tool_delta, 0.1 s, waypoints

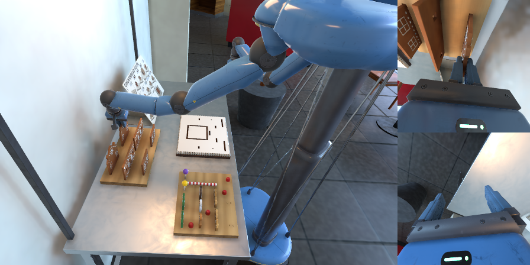R 273 687 1404, 0 100 0, -76 0 -65, 94. L -342 746 913, 1 92 39, -100 0 3, 12. Base. Camera 872, 4 65 76, 100 -7 0

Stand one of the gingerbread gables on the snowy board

R500500499 L485498466500500499488 B500500500
